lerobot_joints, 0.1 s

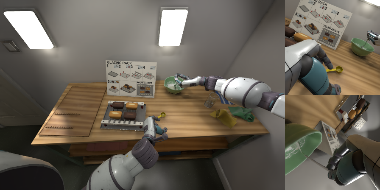R joints 79 45 -96 72 1 41 -33, 844 -148 199, 83 56 -4, -55 79 -28, 0, tips 20 49 152, 32 66 154, 7 65 154. L joints -1 19 -44 134 -31 -69 105, 444 -44 123, 49 -59 -64, -77 -63 0, 30, tips 21 -23 153, 22 -93 154, 9 -54 93. Torso joints 566. Base. Camera 110 13 726, 67 12 -73, 17 -99 0
{"right_j1.pos": 78.5, "right_j2.pos": 44.7, "right_j3.pos": -96.1, "right_j4.pos": 71.5, "right_j5.pos": 1.4, "right_j6.pos": 40.8, "right_j7.pos": -33.1, "right_grip.pos": 0, "right_thumb_x.pos": 20.3, "right_thumb_y.pos": 48.9, "right_thumb_z.pos": 152.3, "right_index_x.pos": 32.3, "right_index_y.pos": 65.9, "right_index_z.pos": 153.7, "right_middle_x.pos": 7.5, "right_middle_y.pos": 64.8, "right_middle_z.pos": 154.1, "left_j1.pos": -0.6, "left_j2.pos": 18.6, "left_j3.pos": -43.9, "left_j4.pos": 133.7, "left_j5.pos": -31.1, "left_j6.pos": -69.5, "left_j7.pos": 105.4, "left_grip.pos": 25, "left_thumb_x.pos": 21.4, "left_thumb_y.pos": -23.4, "left_thumb_z.pos": 153.1, "left_index_x.pos": 22.0, "left_index_y.pos": -92.9, "left_index_z.pos": 154.2, "left_middle_x.pos": 9.0, "left_middle_y.pos": -54.3, "left_middle_z.pos": 92.8, "t1.pos": 565.5, "forward.pos": 0.0, "left.pos": 0.0, "turn_left.pos": 0.0}

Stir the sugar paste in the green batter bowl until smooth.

{"right_j1.pos": 78.9, "right_j2.pos": 43.1, "right_j3.pos": -96.2, "right_j4.pos": 67.6, "right_j5.pos": 1.2, "right_j6.pos": 43.2, "right_j7.pos": -32.4, "right_grip.pos": 0, "right_thumb_x.pos": 28.7, "right_thumb_y.pos": 80.2, "right_thumb_z.pos": 137.9, "right_index_x.pos": 29.4, "right_index_y.pos": 50.2, "right_index_z.pos": 146.7, "right_middle_x.pos": 7.0, "right_middle_y.pos": 47.1, "right_middle_z.pos": 143.5, "left_j1.pos": -0.6, "left_j2.pos": 18.6, "left_j3.pos": -43.9, "left_j4.pos": 133.7, "left_j5.pos": -31.1, "left_j6.pos": -69.5, "left_j7.pos": 105.4, "left_grip.pos": 25, "left_thumb_x.pos": 21.2, "left_thumb_y.pos": -23.3, "left_thumb_z.pos": 153.2, "left_index_x.pos": 22.1, "left_index_y.pos": -92.1, "left_index_z.pos": 154.2, "left_middle_x.pos": 9.0, "left_middle_y.pos": -54.4, "left_middle_z.pos": 92.2, "t1.pos": 565.5, "forward.pos": 0.0, "left.pos": 0.0, "turn_left.pos": 0.0}
